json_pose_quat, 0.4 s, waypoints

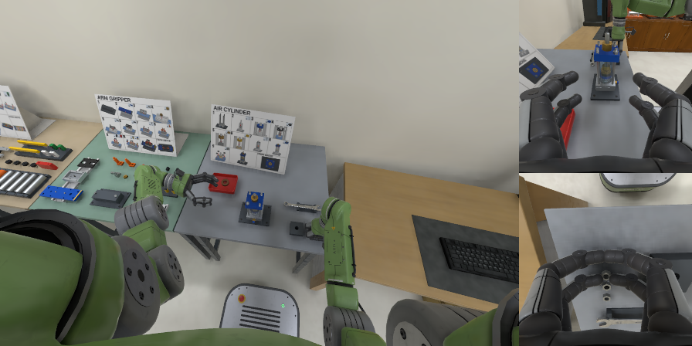R 398 -197 5, 0 0 -100, 0 100 0, 0, tips 18 -6 130, 18 5 130, -18 12 131, -18 -11 131. L 461 258 160, 0 -97 -26, -100 0 0, 72, tips 18 44 147, 18 -44 147, -18 -43 147, -18 44 146. Base. Camera 106 12 825, 58 8 -81, 14 -99 0
{"right": {"position": [0.398, -0.197, 0.005], "rotation": [0.001, 0.002, 1.000, 0.001], "gripper": 0.000, "thumb": [0.018, -0.006, 0.130], "index": [0.018, 0.005, 0.130], "middle": [-0.018, 0.012, 0.131], "ring": [-0.018, -0.011, 0.131]}, "left": {"position": [0.461, 0.258, 0.160], "rotation": [0.431, 0.560, -0.560, 0.431], "gripper": 0.072, "thumb": [0.018, 0.044, 0.147], "index": [0.018, -0.044, 0.147], "middle": [-0.018, -0.043, 0.147], "ring": [-0.018, 0.044, 0.146]}, "base": [0.000, 0.000, 0.000]}

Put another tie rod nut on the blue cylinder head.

{"right": {"position": [0.398, -0.197, 0.014], "thumb": [0.018, 0.003, 0.124], "index": [0.018, -0.010, 0.119], "middle": [-0.018, -0.007, 0.119], "ring": [-0.018, 0.008, 0.119]}, "left": {"middle": [-0.018, -0.044, 0.147], "ring": [-0.018, 0.044, 0.147]}}
